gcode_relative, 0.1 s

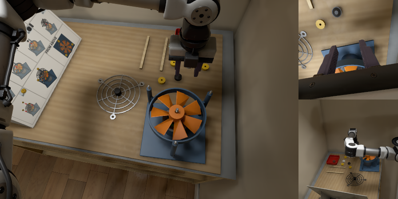R 595 -332 141, -1 0 -100, -11 -99 0, 44. Base. Camera 274 -255 605, 44 7 -90, 2 -100 -6

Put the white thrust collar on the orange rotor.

G91 G1 X21.9 Y-5.9 Z-11.3
